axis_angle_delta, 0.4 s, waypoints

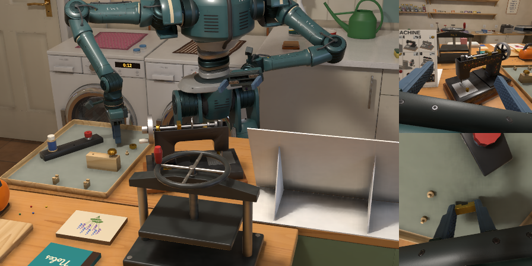R 237 -468 34, 0 0 -100, -100 0 0, 33. L 414 -74 229, 76 -64 -6, -64 -74 -21, 110. Base. Camera 2088 -742 888, -87 27 -42, 31 95 -3

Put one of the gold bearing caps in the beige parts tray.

right position: 0.0 0.0 -0.6; rotation: -0.13 -0.94 -0.30 0.1; gripper: 0.0
left position: 0.0 0.0 0.0; rotation: -0.72 0.69 -0.03 0.1
base: 0.0 0.0 0.0
